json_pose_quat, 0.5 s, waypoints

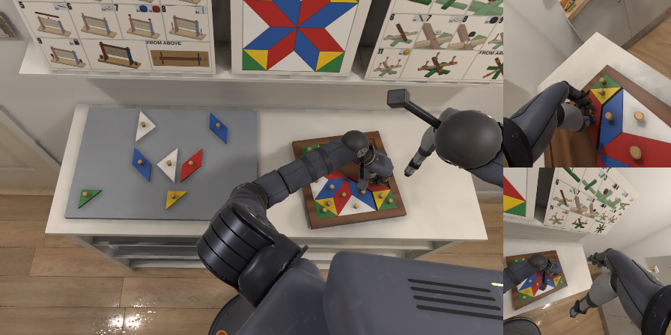R 433 86 465, 0 0 -100, 100 0 0, 96, tips 15 -12 123, 21 106 124, 4 106 125, -13 107 122, -28 104 102. L 553 120 38, 0 0 -100, -62 78 0, 7, tips 15 -35 125, 24 -57 125, 6 -56 126, -10 -40 63, -21 -39 57. Base. Camera -24 141 1057, 33 25 -91, 65 -76 3
{"right": {"position": [0.433, 0.086, 0.465], "rotation": [0.000, 0.707, 0.707, 0.000], "gripper": 0.096, "thumb": [0.015, -0.012, 0.123], "index": [0.021, 0.106, 0.124], "middle": [0.004, 0.106, 0.125], "ring": [-0.013, 0.107, 0.122], "little": [-0.028, 0.104, 0.102]}, "left": {"position": [0.553, 0.120, 0.038], "rotation": [0.001, 0.330, -0.944, 0.001], "gripper": 0.007, "thumb": [0.015, -0.035, 0.125], "index": [0.024, -0.057, 0.125], "middle": [0.006, -0.056, 0.126], "ring": [-0.010, -0.040, 0.063], "little": [-0.021, -0.039, 0.057]}, "base": [0.000, 0.000, 0.000]}

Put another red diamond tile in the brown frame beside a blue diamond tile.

{"left": {"position": [0.552, 0.118, 0.037], "rotation": [0.000, 0.333, -0.943, 0.001], "gripper": 0.011, "thumb": [0.015, -0.032, 0.125], "index": [0.024, -0.059, 0.125], "middle": [0.006, -0.059, 0.126], "little": [-0.021, -0.039, 0.058]}}
